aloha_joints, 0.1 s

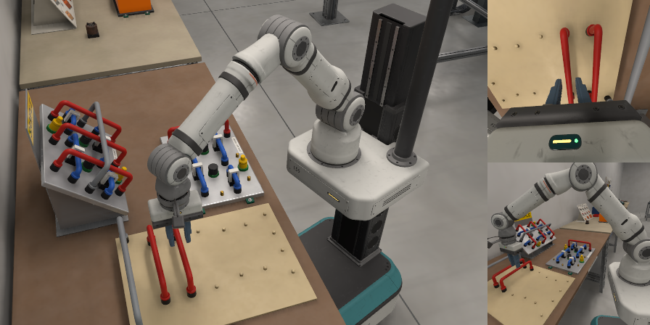R joints -7 36 83 0 61 -62, 662 78 94, -1 0 -100, 94 -35 -1, 26. Torso joints 453. Base. Camera 1025 784 978, -47 -60 -64, -79 62 0
[-0.128, 0.632, 1.454, 0.003, 1.060, -1.085, 0.24, 0.453, 0.000, 0.000, 0.000]

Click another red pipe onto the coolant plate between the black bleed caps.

[-0.128, 0.637, 1.464, 0.003, 1.045, -1.094, 0.24, 0.453, 0.000, 0.000, 0.000]
